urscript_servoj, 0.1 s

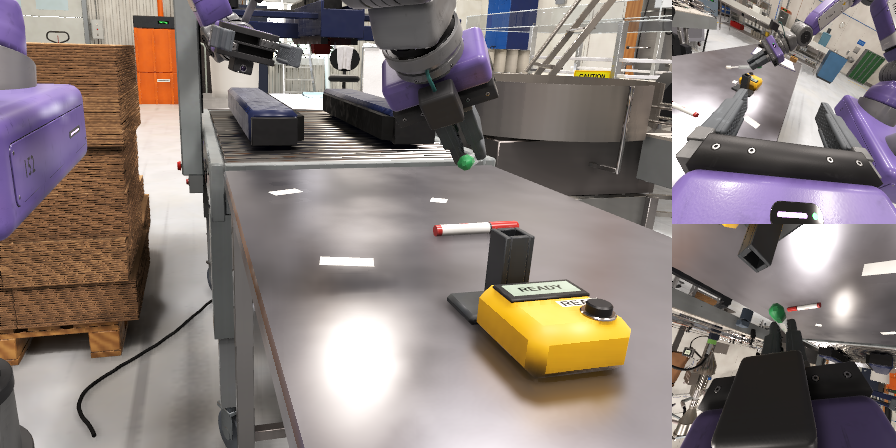R joints 8 42 5 110 131 10 -26, 567 -103 170, 57 40 -72, -79 50 -35, 11. L joints 41 39 -1 105 53 87 38, 394 227 260, 18 -98 -7, -96 -19 20, 94. Torso joints 280. Camera 289 -651 264, 24 93 -29, 97 -24 3
servoj([0.1401, 0.7292, 0.0818, 1.9281, 2.2795, 0.1719, -0.4584]) # right
rq_move(226) # right
servoj([0.7098, 0.6796, -0.0219, 1.8408, 0.9221, 1.5172, 0.6545]) # left
rq_move(0) # left
set_torso([0.280])

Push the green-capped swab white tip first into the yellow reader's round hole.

servoj([0.1036, 0.6572, 0.0039, 1.9194, 2.2198, 0.1455, -0.5214]) # right
rq_move(255) # right
servoj([0.7100, 0.6802, -0.0220, 1.8398, 0.9221, 1.5174, 0.6549]) # left
